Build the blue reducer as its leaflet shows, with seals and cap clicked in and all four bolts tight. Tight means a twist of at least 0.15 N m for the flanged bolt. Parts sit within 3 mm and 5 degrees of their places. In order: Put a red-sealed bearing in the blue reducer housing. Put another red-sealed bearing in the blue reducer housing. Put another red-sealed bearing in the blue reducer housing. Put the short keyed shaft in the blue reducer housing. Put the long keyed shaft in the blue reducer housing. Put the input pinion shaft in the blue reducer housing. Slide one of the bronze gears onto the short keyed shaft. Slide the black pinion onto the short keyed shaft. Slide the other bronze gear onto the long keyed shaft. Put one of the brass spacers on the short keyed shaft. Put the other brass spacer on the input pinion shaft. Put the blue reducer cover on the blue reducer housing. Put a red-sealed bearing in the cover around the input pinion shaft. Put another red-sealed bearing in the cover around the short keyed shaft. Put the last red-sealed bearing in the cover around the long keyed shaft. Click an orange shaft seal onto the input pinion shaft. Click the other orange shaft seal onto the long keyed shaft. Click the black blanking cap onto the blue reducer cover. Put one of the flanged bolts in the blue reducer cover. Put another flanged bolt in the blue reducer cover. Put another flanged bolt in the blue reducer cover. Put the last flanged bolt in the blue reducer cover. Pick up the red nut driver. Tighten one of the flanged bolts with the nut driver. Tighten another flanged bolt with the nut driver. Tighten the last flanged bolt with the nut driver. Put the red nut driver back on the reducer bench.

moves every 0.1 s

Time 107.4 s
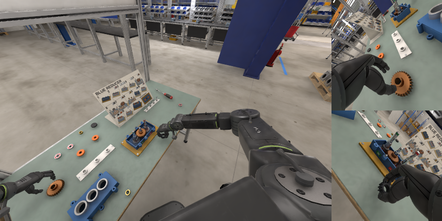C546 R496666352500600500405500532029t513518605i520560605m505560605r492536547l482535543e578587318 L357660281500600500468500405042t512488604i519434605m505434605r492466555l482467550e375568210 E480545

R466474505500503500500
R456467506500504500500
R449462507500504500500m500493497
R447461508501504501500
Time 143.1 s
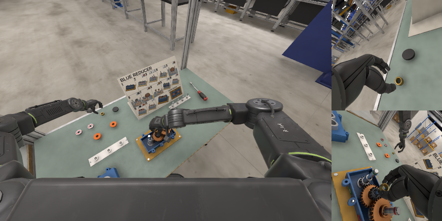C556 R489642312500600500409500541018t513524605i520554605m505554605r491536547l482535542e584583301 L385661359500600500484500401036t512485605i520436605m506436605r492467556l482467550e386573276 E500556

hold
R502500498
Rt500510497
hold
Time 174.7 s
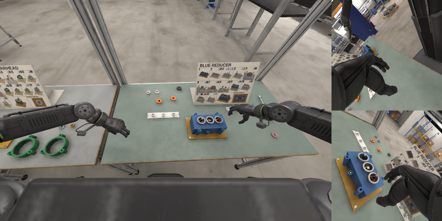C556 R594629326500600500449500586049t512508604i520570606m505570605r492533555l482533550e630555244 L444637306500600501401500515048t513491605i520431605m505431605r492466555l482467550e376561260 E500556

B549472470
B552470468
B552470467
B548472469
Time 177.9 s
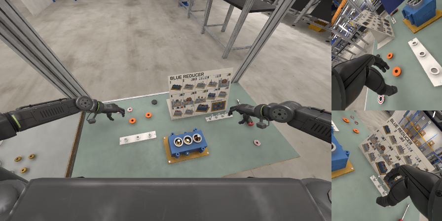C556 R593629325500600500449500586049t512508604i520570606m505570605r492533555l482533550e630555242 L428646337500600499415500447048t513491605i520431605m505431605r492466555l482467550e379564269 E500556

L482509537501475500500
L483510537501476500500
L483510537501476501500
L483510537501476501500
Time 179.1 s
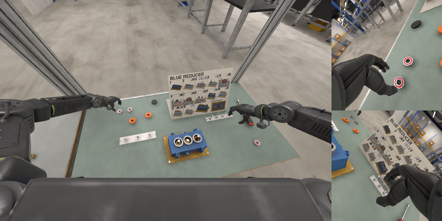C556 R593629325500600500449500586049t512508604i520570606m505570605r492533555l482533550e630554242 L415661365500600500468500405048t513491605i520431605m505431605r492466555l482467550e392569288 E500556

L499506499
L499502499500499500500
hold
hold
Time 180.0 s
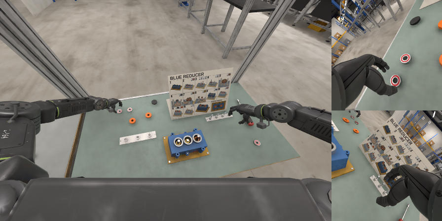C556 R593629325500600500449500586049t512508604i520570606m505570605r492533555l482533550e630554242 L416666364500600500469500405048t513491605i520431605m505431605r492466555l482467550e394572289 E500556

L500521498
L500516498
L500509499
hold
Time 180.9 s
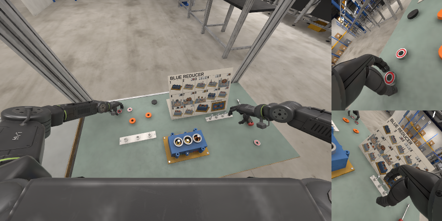C556 R593629325500600500449500586049t512508604i520570606m505570605r492533555l482533550e630555242 L415672364499600500469500405048t513491605i520431605m505431605r492466555l482467550e397578289 E500556

Lm500499500e498513491
Lt500499500e497517487
Le497519485
Le498520485
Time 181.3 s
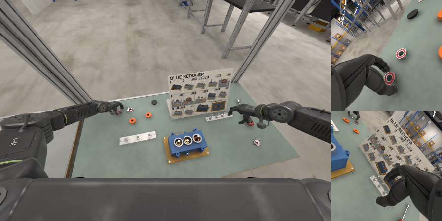C556 R593629325500600500449500586049t512508604i520570606m505570605r492533555l482533550e630555242 L416672364499600500469500405048t513491605i520431605m505430605r492466555l482467550e396582285 E500556

Le500521486
Le502520487
hold
Lm500501500
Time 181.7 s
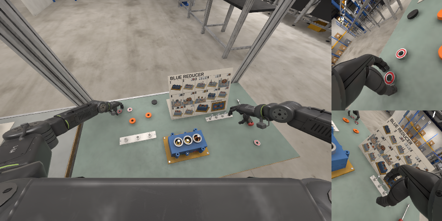C556 R593629325500600500449500586049t512508604i520570606m505570605r492533555l482533550e630555242 L416672364499600500469500405048t513491605i520431605m505430605r492466555l482467550e396588281 E500556

hold
hold
Lt500501500
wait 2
L500499499
L500498499t500499500i500502500m500502500
Lt500493500i500507500m500507500
Lt500489500i500512500m500512500
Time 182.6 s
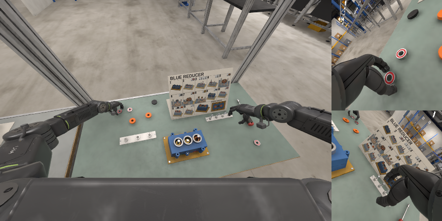C556 R593629325500600500449500586049t512508604i520570606m505570605r492533555l482533550e630555242 L416672364499600500469500405043t513489605i520434605m505433605r492466555l482467550e396589280 E500556

L500498499t500489500i500510500m500511500
Lt500496500i500502500m500502500
L500496499t501493498i500502499m500501499r500500498l500499498
L500493499t501488497i499504499m500503498l501500498
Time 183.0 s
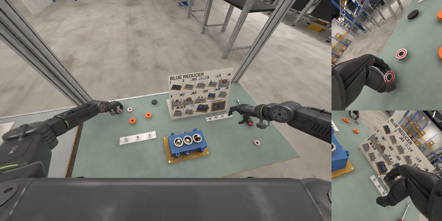C556 R593629325500600500449500586049t512508604i520570606m505570605r492533555l482533550e630555242 L416672364499600500469500405031t513483605i520439605m505440605r492466555l482467550e395588280 E500556

L499487498r500500498l501500498
L500481498i499507499m500505499r500500498l501500498
L500478498t500493499r500500498
L500479499r500500498l500500498
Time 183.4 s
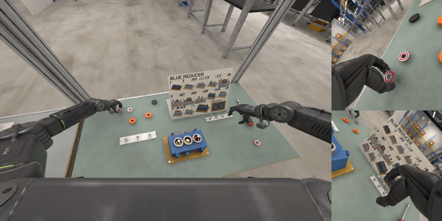C556 R593629325500600500449500586049t512508604i520570606m505570605r492533555l482533550e630555242 L416667364499600500469500405029t513482604i520439605m505440605r492466552l483467547e393586279 E500556

L500484499m500504499r500500498l500500498
Li500505499r500500498
hold
Lm500503499r500499498l500499498
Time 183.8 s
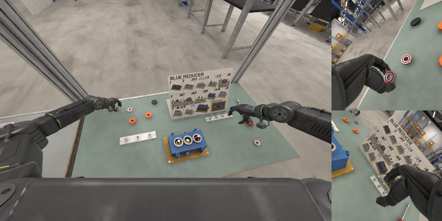C556 R593629325500600500449500586049t512508604i520570606m505570605r492533555l482533550e630555242 L416663364499600500469500405029t512483605i520440605m505441605r492466550l482467545e391584278 E500556

hold
hold
L511496491500504500500
L523492483500507500500t501491498i499505499r500499499l500499499
L539488473500512500500
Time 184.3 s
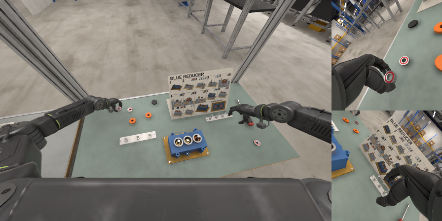C556 R593629325500600500449500586049t512508604i520570606m505570605r492533555l482533550e630555242 L418662362499600500466500406029t512483604i520440605m505441605r492465548l482466543e390583277 E500556

L550485467500515499500
L557482463500517499500t502489498i499506499m500504499
L560481461499518499500t502488498
L560481460499518500500i499507499m500505499r500499499
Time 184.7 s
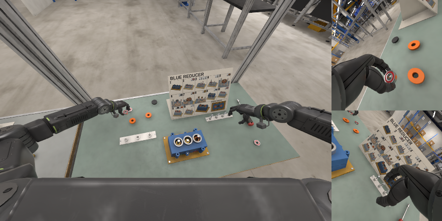C556 R593629325500600500449500586049t512508604i520570606m505570605r492533555l482533550e630555242 L435657352499600501450500413029t513482604i520440606m505441605r492464548l482465543e387582274 E500556

L560482459499518500500i499507498m500505498
L560482459500518499500
L561482459500518499500e505502507
L561481459499518499500
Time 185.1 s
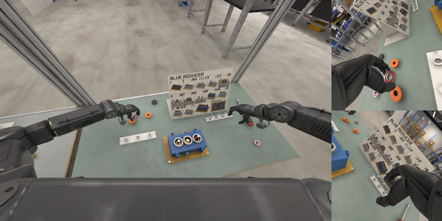C556 R593629325500600500449500586049t512508604i520570606m505570605r492533555l482533550e630555242 L455651339499600501434500425029t513482604i520440605m505441605r492463547l482465543e387583273 E500556

L561481460499518499500
L560481460499518499500
L560481460500518499500
L560482460500518500500
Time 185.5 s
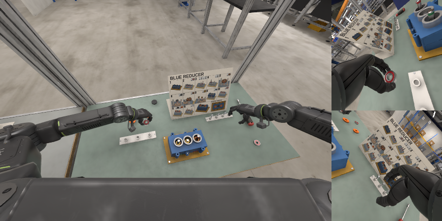C556 R593629325500600500449500586049t512508604i520570606m505570605r492533555l482533550e630555242 L475645326500600500420500440029t513482604i520440605m505441605r492463547l482465543e391585278 E500556

L560482459500518500500
L560482460500518500500
L559481460499518499500
L559481460499518499500e540511528
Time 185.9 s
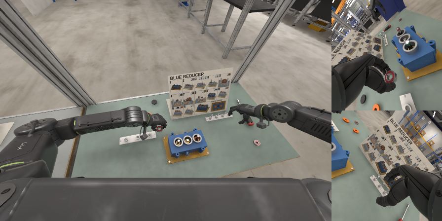C556 R593629325500600500449500586049t512508604i520570606m505570605r492533555l482533550e630555242 L494639313500600500410500457029t513482604i520440605m505441605r492463547l482465543e401590285 E500556

L557482460499517500500t500492498i499505499m500502499e544509529
L553485463500516500500
L546490468500514500500t500490498m500503500
L533497477500510499500t500491499
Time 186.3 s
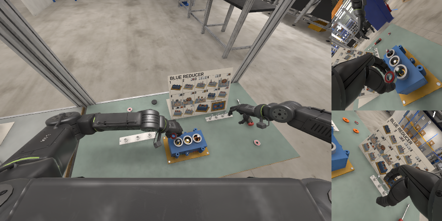C556 R593629325500600500449500586049t512508604i520570606m505570605r492533555l482533550e630555242 L511635303499600500404499472029t513483604i520440605m505441605r492463547l482465543e415593294 E500556

L519504486500507499500i500505499m500503500
L508506492m500503499
hold
L500501498
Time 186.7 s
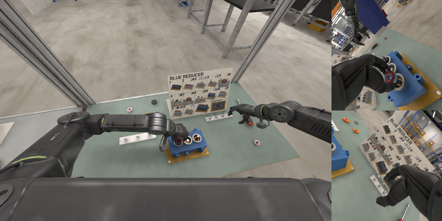C556 R593629325500600500449500586049t512508604i520570606m505570605r492533555l482533550e630555242 L517636298500600500402500480029t512483605i520440605m506441605r492463547l482465543e420595295 E500556

L500500499
hold
hold
hold
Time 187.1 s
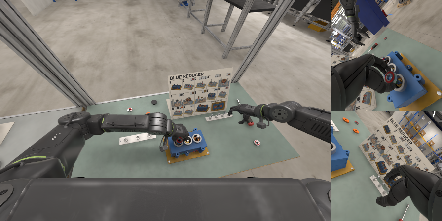C556 R593629325499600500449500586049t512508604i520570606m505570605r492533555l482533550e630555242 L518636298500600500402500480029t512483605i520440605m506441605r492463547l482465543e420595295 E500556

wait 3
L498499499
Lt502491498
hold
hold
L498504500
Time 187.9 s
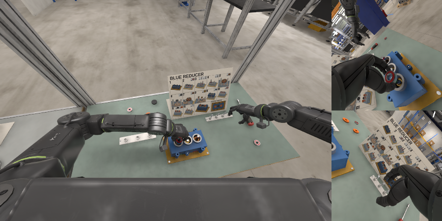C556 R593629325499600500449500586049t512508604i520570606m505570605r492533555l482533550e630555242 L517636298500600500402500480029t513482604i520440605m506441605r492463547l482465543e420595295 E500556

L497508501501500501500
L497510501
L498508500
L498506499
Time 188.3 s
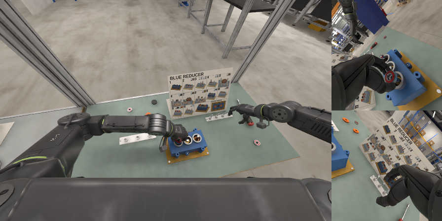C556 R593629325499600500449500586049t512508604i520570606m505570605r492533555l482533550e630555242 L517639299499600500402500480029t513482604i520440605m506441605r492463547l482465543e419596294 E500556

L499505498
L499504499
L499502499
hold
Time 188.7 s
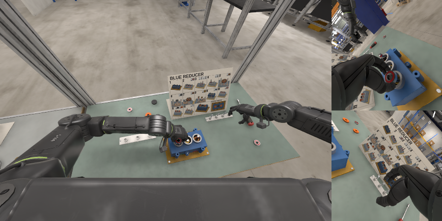C556 R593629325499600500449500586049t512508604i520570606m505570605r492533555l482533550e630555242 L517640299499600501402499480029t513482604i520440605m506441605r492463547l482465543e419596294 E500556

hold
L499505499
L499510499
L499510499
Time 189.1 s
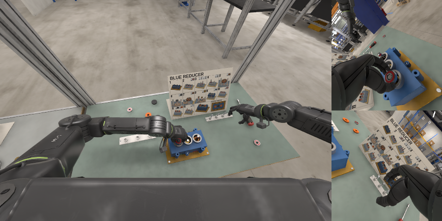C556 R593629325499600500449500586049t512508604i520570606m505570605r492533555l482533550e630555242 L517642299499600501402499480029t513482604i520440605m506441605r492463547l482465543e419597293 E500556

L499507498
hold
hold
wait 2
Lt500492499
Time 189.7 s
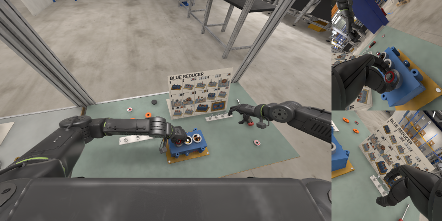C556 R593629325499600500449500586049t512508604i520570606m505570605r492533555l482533550e630555242 L517644298499600501402499480029t513482604i520440605m506441605r492463547l482465543e419598293 E500556

hold
hold
L499499500
hold
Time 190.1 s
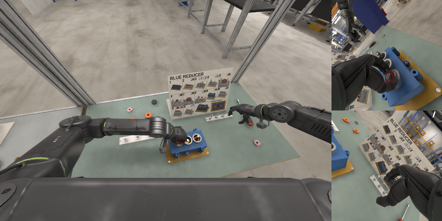C556 R593629325499600500449500586049t512508604i520570606m505570605r492533555l482533550e630555242 L517644299499600501402499480029t513482605i520440605m506441605r492463547l482465543e419598293 E500556

hold
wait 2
L500500499
hold
hold
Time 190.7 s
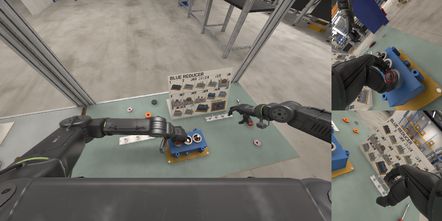C556 R593629325499600500449500586049t512508604i520570606m505570605r492533555l482533550e630555242 L517644299499600501402499480029t513482605i520440605m506441605r492463547l482465543e420598293 E500556

L499499499
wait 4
L499500499
L499501499
L499502499
L499502498
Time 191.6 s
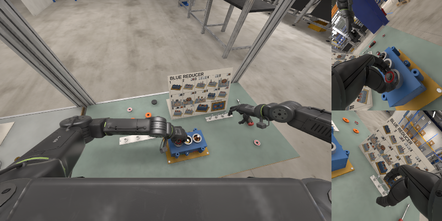C556 R593629325499600500449500586049t512508604i520570606m505570605r492533555l482533550e630555242 L517644299499600501402499480029t513483605i520440605m506441605r492463547l482465543e420598293 E500556

hold
hold
hold
Lt501494499i499504499m500502499
Lt500498500i500501500m500501500
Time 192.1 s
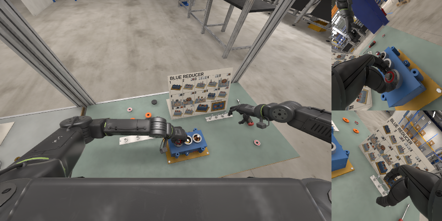C556 R593629325499600500449500586049t512508604i520570606m505570605r492533555l482533550e630555242 L517644299499600501402500480030t513483605i520440605m506441605r492463547l482465543e420598293 E500556

Lt500501500i500499500m500499500
Lt500501500i500498500
Lt500502500i500498500m500498500
Lt500502500i500497500m500497500
Lt500504500i500496500m500495500
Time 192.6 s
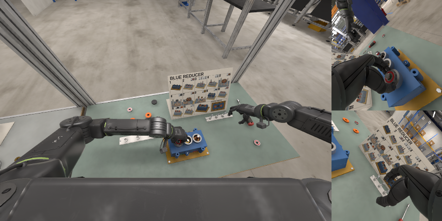C556 R593629325499600500449500586049t512508604i520570606m505570605r492533555l482533550e630555242 L517644299499600501402499480034t513485605i520438605m505439605r492463547l482465543e420598293 E500556

Lt500503500i500496500
Li500499500m500496500
hold
L499499499
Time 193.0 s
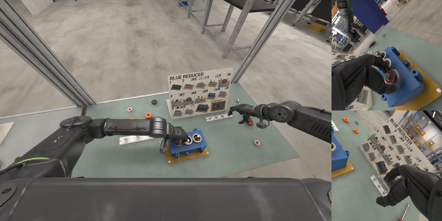C556 R593629325499600500449500586049t512508604i520570606m505570605r492533555l482533550e630555242 L517645299499600501402499480041t512488605i520435605m506434605r492463547l482465543e420598293 E500556

Lr500501501l500501501
Lm500501500r500502505l500502504
Lt500499500r500501503l500501503
Li500499500r500502503l501501503
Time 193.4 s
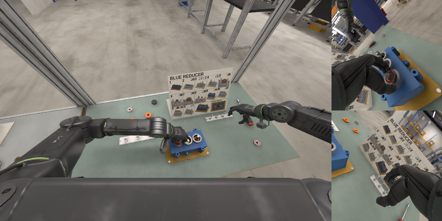C556 R593629325499600500449500586049t512508604i520570606m505570605r492533555l482533550e630555242 L517644299499600501402499480040t513488605i520435605m505434605r492465550l482467546e420598293 E500556

Lr500501504l501500504
hold
L499499499l500500502
Lr500500502l500500501
L499496499
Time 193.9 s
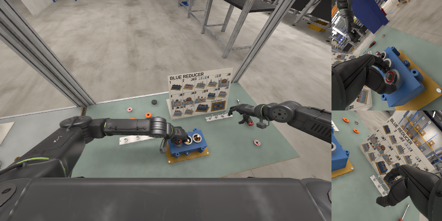C556 R593629325499600500449500586049t512508604i520570606m505570605r492533555l482533550e630555242 L517644299499600501402499480040t513487605i520434605m505435605r492466554l482467549e420598293 E500556

L499491499
L499488499500500499500t500494499i500505500m500505500
L499489498t500488499i500511500m500511500
L499492498t500496500i499501500m500501500
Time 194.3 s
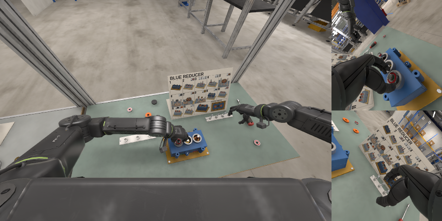C556 R593629325499600500449500586049t512508604i520570606m505570605r492533555l482533550e630555242 L517641299500600501402500480030t513482604i520439605m505440605r492466556l482467550e419597293 E500556

L499494498t501493499i499503499m500502499r500500498l500500499
Lt500499500i500504500m500504500r499500500l500500501
L499499499t500497500i500504500m500504500
L499501499i500503501m500504501r500500501l500500501
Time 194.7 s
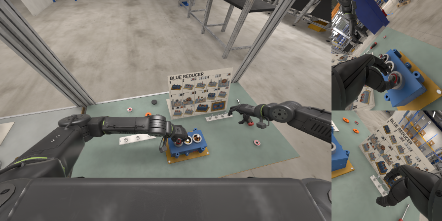C556 R593629325499600500449500586049t512508604i520570606m505570605r492533555l482533550e630555242 L517640298500600501402500480021t513477604i520444605m505444605r491466555l482467550e419597294 E500556

L499504499i499500500m500501500
L499505498t500494499i500503499m500503499r500500498l500500498
L499507498t500501500i500501500m500501500r500499500l500500499
L499507498t500498500i500502500m500502500r500500499
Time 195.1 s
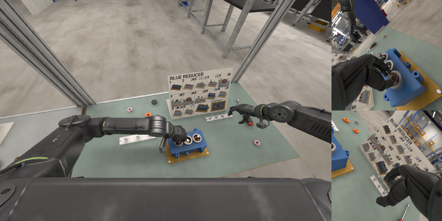C556 R593629325499600500449500586049t512508604i520570606m505570605r492533555l482533550e630555242 L517642298500600501402500480015t513474604i520446605m505446605r492466555l482467549e419597293 E500556

L499508499t500502501i500500501m500499501r500500501l500500501
L499507499t500498500i500501500m500501500
L499507500t500501500i501500500m500499500
L499503499500500500500
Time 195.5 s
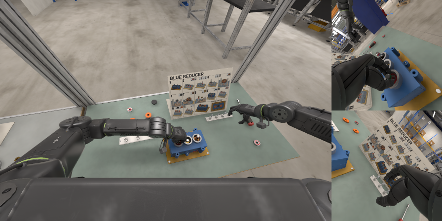C556 R593629325499600500449500586049t512508604i520570606m505570605r492533555l482533550e630555242 L517644298500600500402500480015t513474604i520446605m505447605r492466555l482467550e419598292 E500556

L499497499
L499491499
L499487499
L499487499t500506500i500494500m500494500
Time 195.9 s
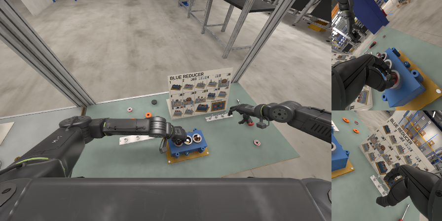C556 R593629325499600500449500586049t512508604i520570606m505570605r492533555l482533550e630555242 L517643298500600500402500480017t513475604i520446605m506446605r492466555l482467550e419598293 E500556

L499491499t500512500i500488500m500489500
L499494499m500490500
L499496499
hold
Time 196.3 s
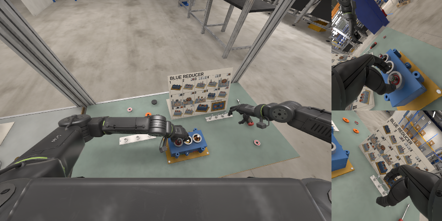C556 R593629325499600500449500586049t512508604i520570606m505570605r492533555l482533550e630555242 L517640298500600500402500480039t513486604i520435605m506435605r492466555l482467550e419597293 E500556

hold
hold
hold
L495493502500498500500t500503500i499497500m500497500
L489488507500496500500t500504500i499496500m500496500
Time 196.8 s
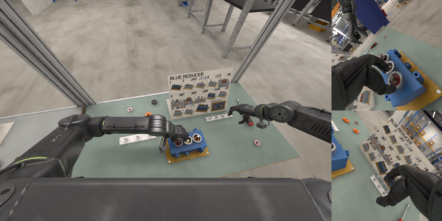C556 R593629325499600500449500586049t512508604i520570606m505570605r492533555l482533550e630555242 L517639299500600500402500480042t513488604i520434605m506434605r492466555l482467550e419597294 E500556

L476490518500491500500i500497500
L464497528500487500500e470486492
L454504536500484500500
L449508541500483500500
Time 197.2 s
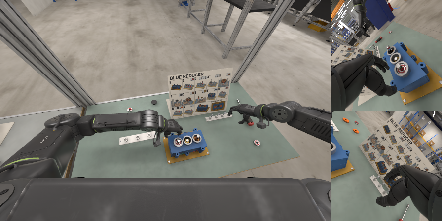C556 R593629325499600500449500586049t512508604i520570606m505570605r492533555l482533550e630555242 L508638306500600500405500468048t512491604i520431605m506431605r492466555l482467550e411593291 E500556

L446510543500482500500
L446511543500482500500
L445511543501481500500
L445511543501481500500
